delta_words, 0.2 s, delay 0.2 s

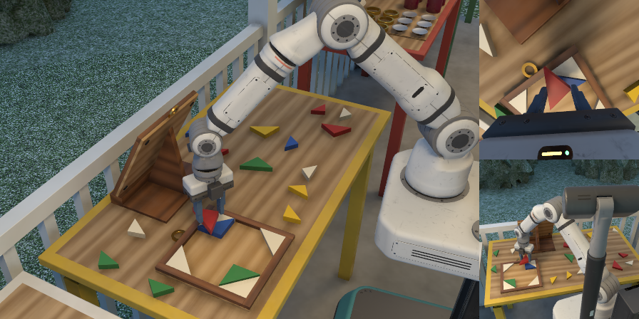R -79 885 969, 0 100 1, 86 0 52, 47. Base. Camera 960, 0 60 80, 100 1 0

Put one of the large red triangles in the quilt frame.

R left 25 down 2 near 79 cw 12 close 4 B500500500
